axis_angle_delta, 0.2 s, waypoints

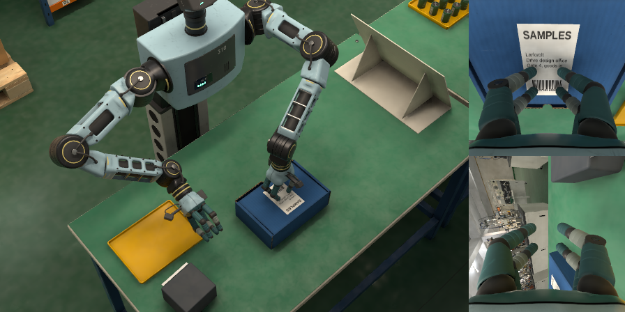R 451 -288 936, 92 0 -40, -40 0 -92, 30, tips 19 -23 131, 19 23 131, -19 23 131, -19 -23 131. L 453 -14 894, 2 0 -100, 0 -100 0, 30, tips 18 23 131, 19 -23 131, -19 -23 131, -19 23 131. Base. Camera 1193 -817 2500, -46 39 -80, 65 76 -1

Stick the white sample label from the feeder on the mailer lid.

right position: 0.0 0.0 0.0; gripper: 3.0; thumb: 0.0 0.0 0.1; index: 0.0 0.0 0.0; middle: 0.0 0.0 0.0; ring: 0.0 0.0 0.0
left position: 0.2 0.0 -0.1; gripper: 3.1; thumb: 0.0 0.0 0.0; index: 0.0 -0.2 0.0; middle: 0.0 0.0 0.0; ring: 0.0 0.0 0.0
base: 0.0 0.0 0.0
